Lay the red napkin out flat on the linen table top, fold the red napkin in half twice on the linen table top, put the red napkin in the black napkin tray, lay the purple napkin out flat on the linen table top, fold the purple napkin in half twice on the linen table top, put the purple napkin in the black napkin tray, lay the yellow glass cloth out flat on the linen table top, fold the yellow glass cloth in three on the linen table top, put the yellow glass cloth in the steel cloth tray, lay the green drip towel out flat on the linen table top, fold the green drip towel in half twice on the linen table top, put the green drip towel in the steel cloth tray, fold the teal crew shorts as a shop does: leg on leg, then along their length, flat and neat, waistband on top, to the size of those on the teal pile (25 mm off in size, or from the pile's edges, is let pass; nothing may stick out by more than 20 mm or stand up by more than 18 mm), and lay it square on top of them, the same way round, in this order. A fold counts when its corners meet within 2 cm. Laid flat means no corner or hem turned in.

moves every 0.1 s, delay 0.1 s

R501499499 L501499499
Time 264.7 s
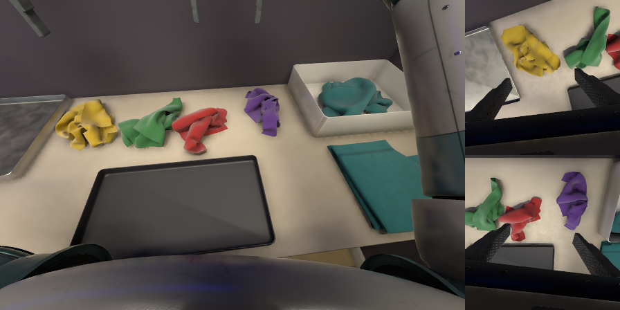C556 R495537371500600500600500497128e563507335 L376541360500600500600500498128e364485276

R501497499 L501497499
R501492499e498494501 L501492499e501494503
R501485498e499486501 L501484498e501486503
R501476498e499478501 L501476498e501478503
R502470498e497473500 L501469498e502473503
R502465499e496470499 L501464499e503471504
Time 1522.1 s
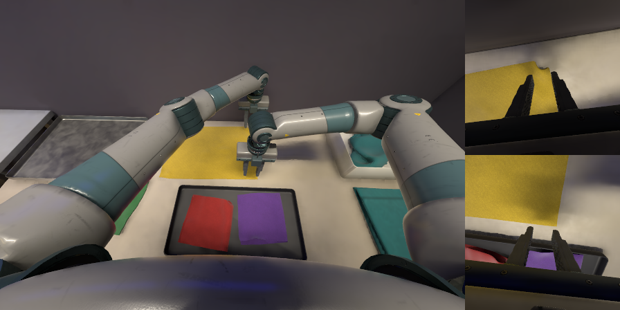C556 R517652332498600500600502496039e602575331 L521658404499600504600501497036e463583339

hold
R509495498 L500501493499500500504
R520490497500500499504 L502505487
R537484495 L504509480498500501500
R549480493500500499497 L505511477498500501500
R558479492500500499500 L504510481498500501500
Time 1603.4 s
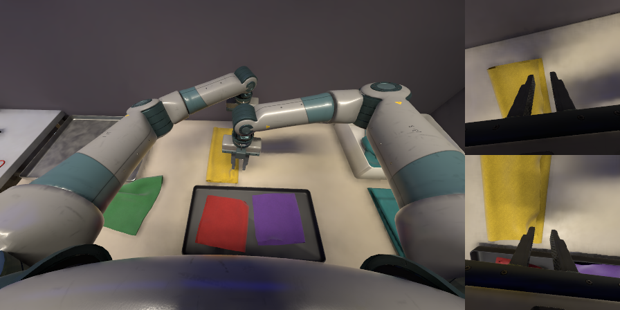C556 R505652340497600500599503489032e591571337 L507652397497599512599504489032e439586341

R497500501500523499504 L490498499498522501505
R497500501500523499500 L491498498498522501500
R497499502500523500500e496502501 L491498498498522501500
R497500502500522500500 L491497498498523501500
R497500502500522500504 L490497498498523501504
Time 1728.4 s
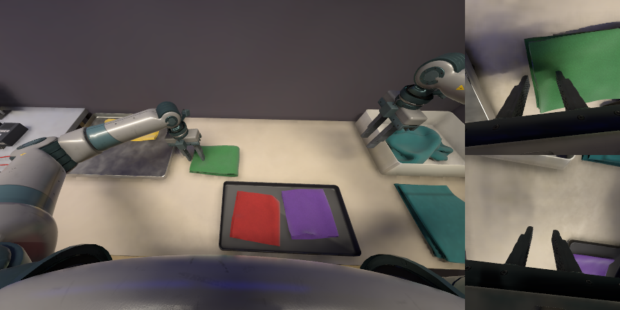C556 R625624352500600500497500400039e659554274 L457664358518598499598482493054e373595312

hold
hold
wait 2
L499503499500500501495
L500503499500500500491
L501504499
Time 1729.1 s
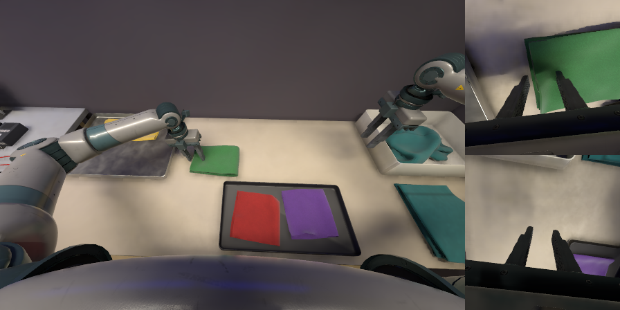C556 R625624352500600500497500400039e659554274 L457664358518598499598482493051e373596312

L501504499499500499492
L502503498499500498500
L502504498499499498494
L502504498500499497500
L502504498500500497494
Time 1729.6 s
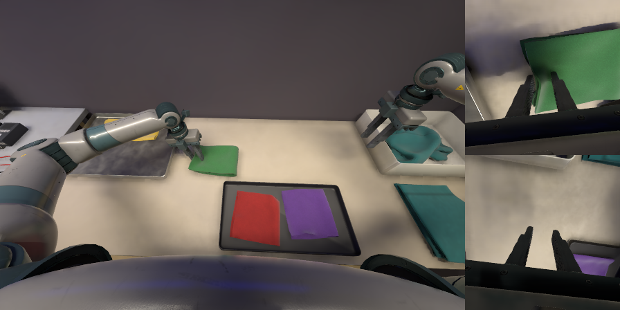C556 R625624352500600500497500400039e659554274 L458664358521598499597479493034e373596312

L502503498500500497500
L502504498499500497494
L503504498499500496500
L502504498499500495493
L503504498500500494500
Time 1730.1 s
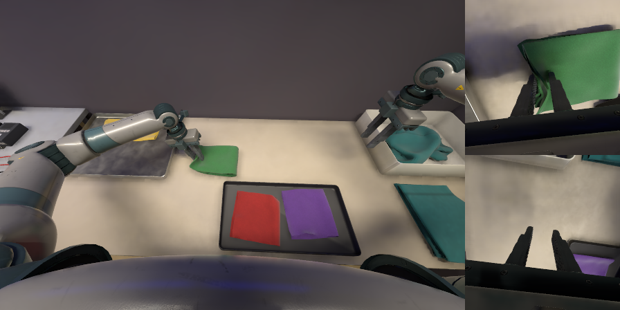C556 R625624352500600500497500400039e659554274 L460664358526596498596474493025e372597310

L502504498500500494493
L503504498499500492500
L503504498499500491491
L503504498499500492491
L503504497499500493492
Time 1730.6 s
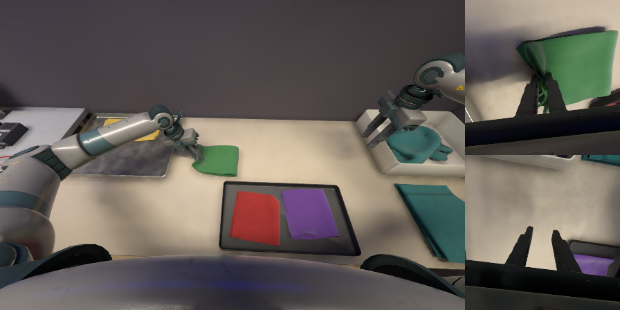C556 R625624352500600500497500400039e659554274 L461664358536593498593464494015e370598307

L502503497499500496493
L501504497499500498494
L500504498500500499493
L500504498500500500494
hold
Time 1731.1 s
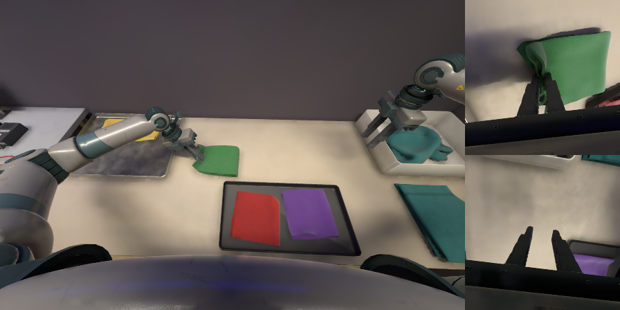C556 R625624352500600500497500400039e659554274 L462664358542591497590458494013e368599305

hold
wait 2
L500501498
L500498498500500500500
L499494498
L499490497501500500500
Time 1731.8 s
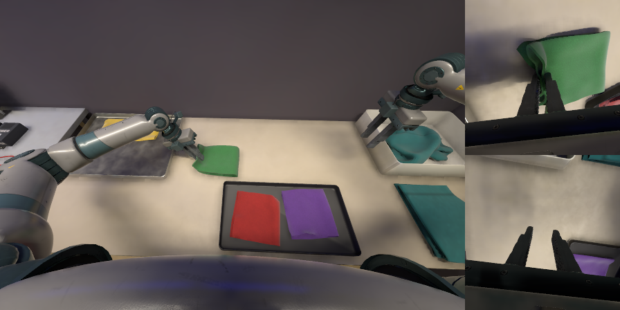C556 R625624352500600500497500400039e659554274 L462664358542591498590458494012e368599304

L498485498
L497480498501500501500
L496477499e496486505
L496476499500500501500
L496479499
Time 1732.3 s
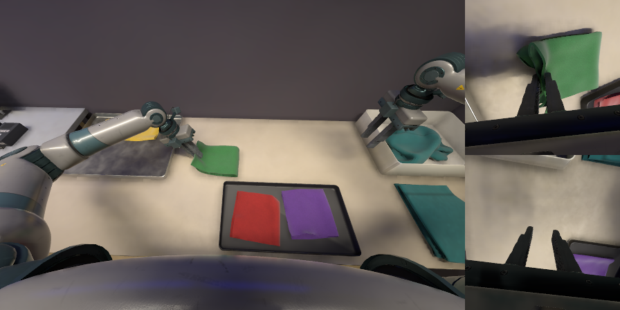C556 R625624352500600500497500400039e660554274 L461657357541591499591459493012e367596305

L497483499
L497489500
L499494499
hold
hold
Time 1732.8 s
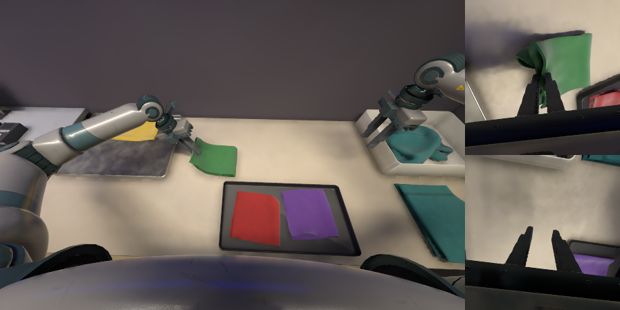C556 R625624352500600500497500400039e660554274 L460652357541591498591459493012e365592306

hold
L496491499
L493483499500500501500
L487470500
L483462499500500502500
L479456500500500502500
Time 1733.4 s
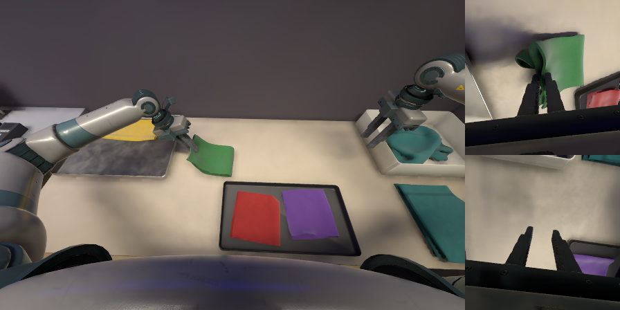C556 R625624352500600500497500400039e660554274 L458646357540592499592460493012e364590306

L478454500500500503500
L478454500500500503500
L477454501
L476454500500500502500
L474455500500500502500
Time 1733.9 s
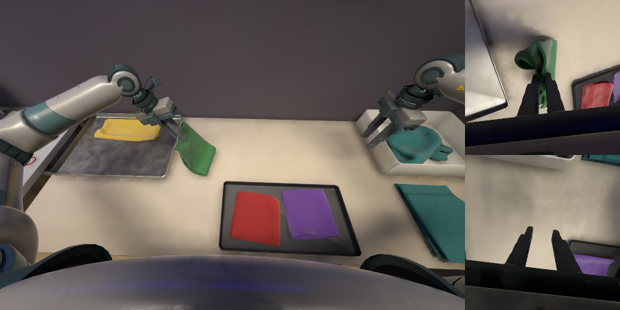C556 R625624352500600500497500400039e660554274 L449627358536593499593464493012e360580305

L470459499500500502500
L467464500500500503500
L464470500
L463475500500500503500
L461481500
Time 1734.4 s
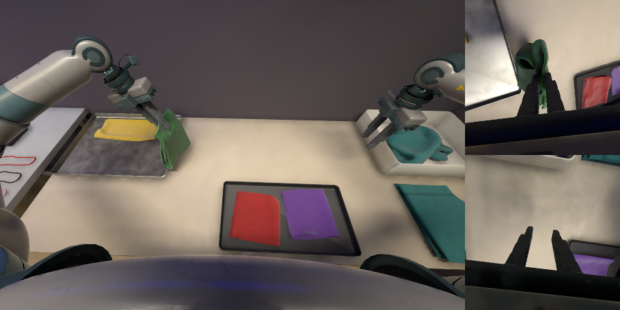C556 R625624352500600500497500400039e660554274 L434611358533594499594467494012e353570301

L459487501500500502500
L458493500e486489482
L457497500
L458500500500500501500
L459502501500500501500
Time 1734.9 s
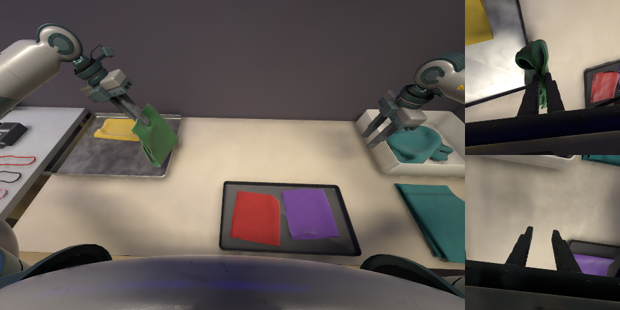C556 R625623352500600500497500400039e660554274 L419608359532595499595468494012e348565294

L460504501
L461506501500500500500
L464510501
L468514501500500499500
L470518501500500499500
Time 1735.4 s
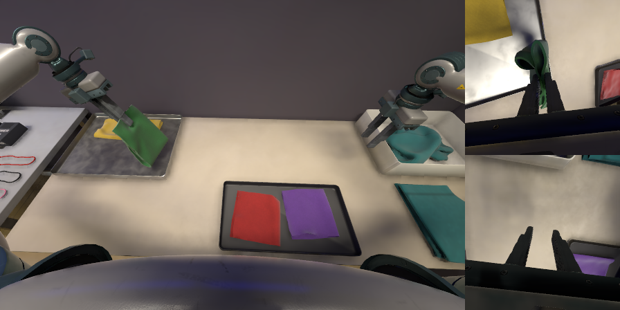C556 R625623352500600500497500400039e660554274 L404610359532595499595468493012e344564287

L471520501500500498500
L471521501500500498500
L471521500501500498500
L472521500500500498500
L472521499500500497500
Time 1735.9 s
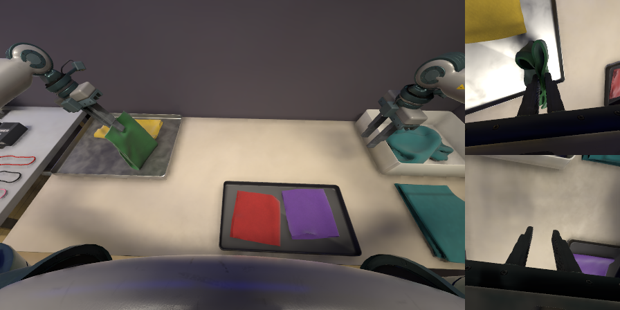C556 R625623352500600500497500400039e660554274 L392619360535594499594465493012e341565281

L472521500500500497500
L472522500501500497500
L473522500
L474523500500500498500
L475523500500500497500
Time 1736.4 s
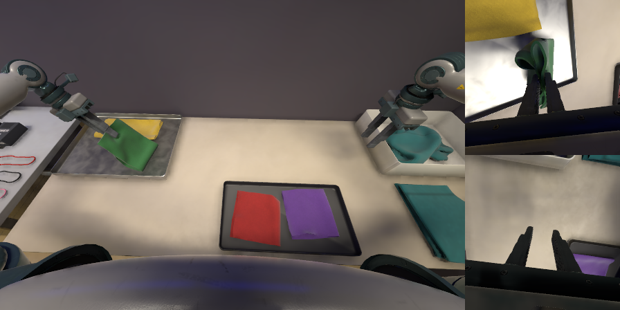C556 R625623352501600500497500400039e660554274 L380629360539592499592461493012e340567277

L475524500e501504501
L475524500500500497500
L475523500
L476523500500499498500
L477524500500499498500
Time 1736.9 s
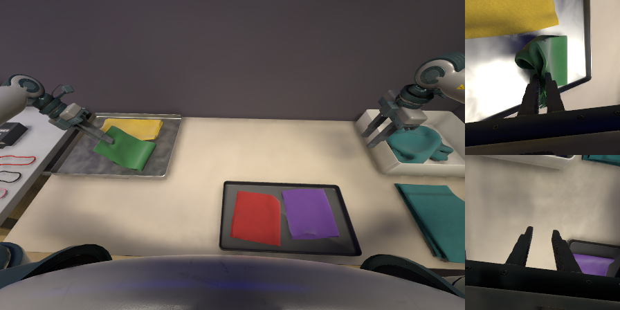C556 R625623352501600500497500400039e660554274 L370639361542591498590458493012e340569277

L478524500500500498500
L479524500500500498500
L480523500500500498500
L481523500500500498500
L483521500
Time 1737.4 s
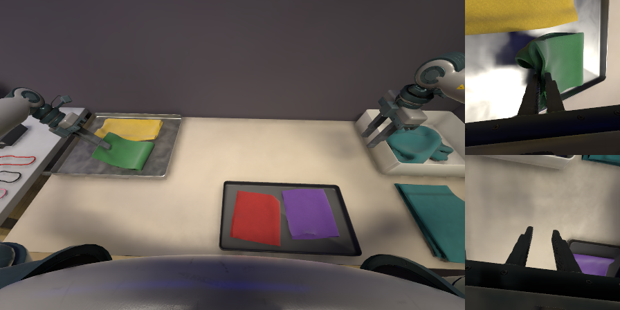C556 R625623352501600500497500400039e660554274 L361649361545589498589455494012e342573279

L485519500501500499500
L487516499
L489514499
L491510499
L493508499
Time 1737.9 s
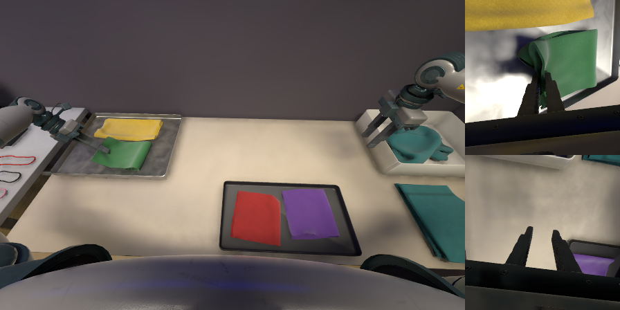C556 R625623352501600500497500400039e660554274 L355657361546589499588454493012e344577282

hold
hold
L500500499
hold
L500499499500500499500
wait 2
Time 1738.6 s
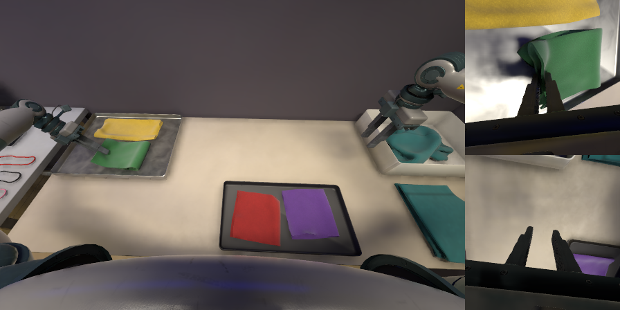C556 R625623352501600500497500400039e660554274 L353659361546589499588454493012e345578283

hold
L499499499500500501515
L496499499500500504524
L492498500500500510500
L487497500501500516500
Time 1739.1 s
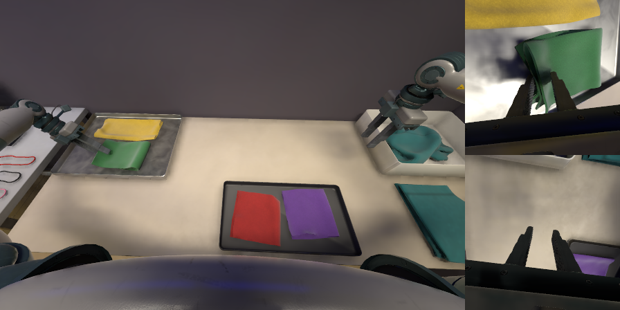C556 R625623352501600500497500400039e660554274 L353659361546589498589454493036e345578283

L482498500501500521500
L477499500501500523500
L474500500501500522500
L471500500501500521496
L470500500501500518500
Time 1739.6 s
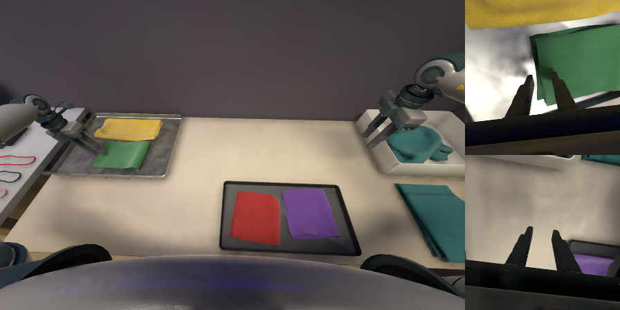C556 R625623352501600500497500400039e660554274 L345659362520598499598480493036e343574280

L472499500501500516500e500494501
L479493500501500511505
L488485499500500506507
L495479499
L499475499
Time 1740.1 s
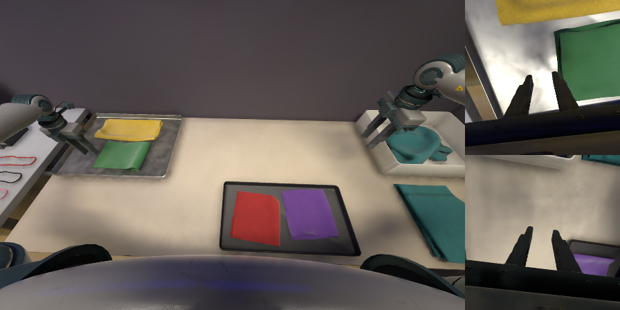C556 R625624352501600500497500400039e660554274 L335658362500600500600500493039e342572279

L500477499
L500482499
L500488499
L500494499500500500504
hold
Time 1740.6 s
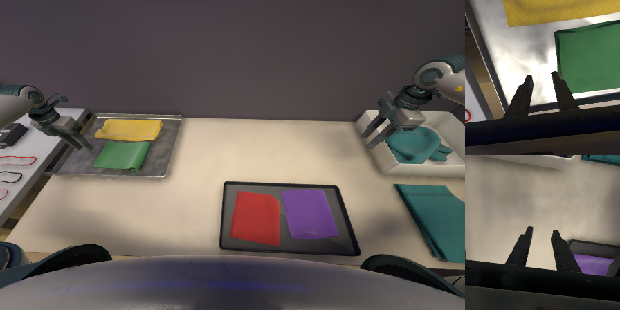C556 R625624352501600500497500400039e660554274 L335650362500600500600500493039e341569278

L500499499500500500497
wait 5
L501499499
L501498499
hold
L501498499
hold
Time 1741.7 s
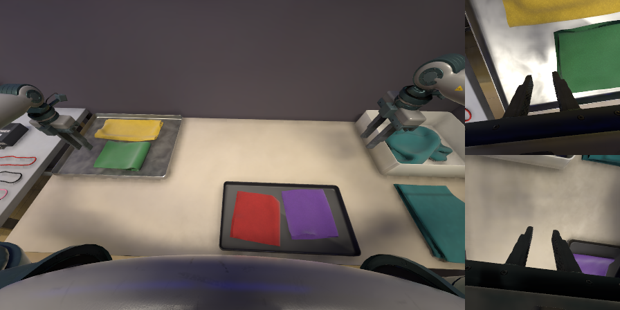C556 R625624352501600500497500400039e660554274 L335650362500600500600500493040e341569278

hold
L506501493
L513504485501499502503
L522508475501499503500
L528511468501498505495
L529515467500498506500
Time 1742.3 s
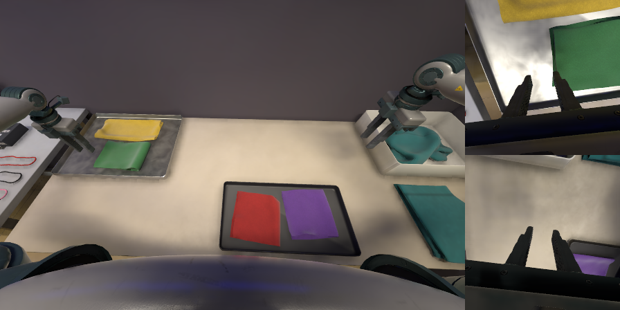C556 R625624352501600500497500400039e660554274 L338651358498600500600502494043e339568274

L526517470500497506500
L517516480500498504500
L509514489500499502500
L504512496
L502511498
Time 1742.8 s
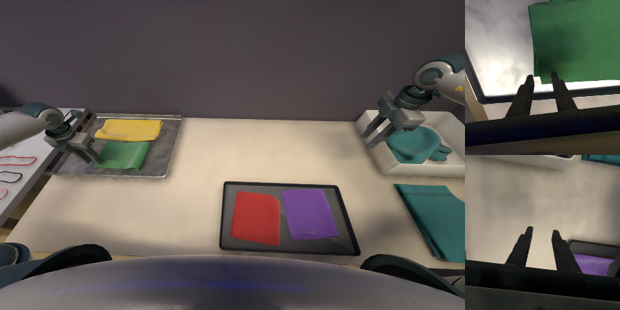C556 R625624352501600500497500400039e660554274 L347657349490600501599510497035e337567267

L501509499
L500507500
hold
hold
hold
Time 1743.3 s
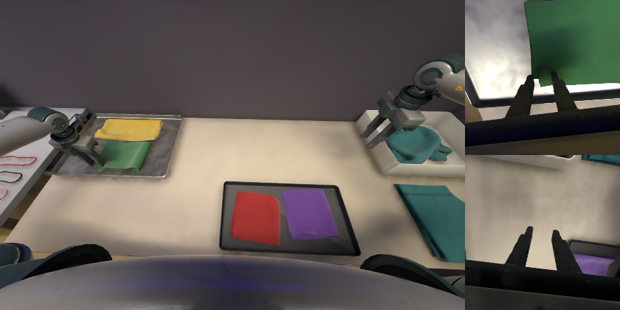C556 R625624352501600500497500400039e660554274 L347661348490600500599510497035e338569268

L500500499500500500495
L501500499500500500489
L502500499
L503500499500500500493
L504500499
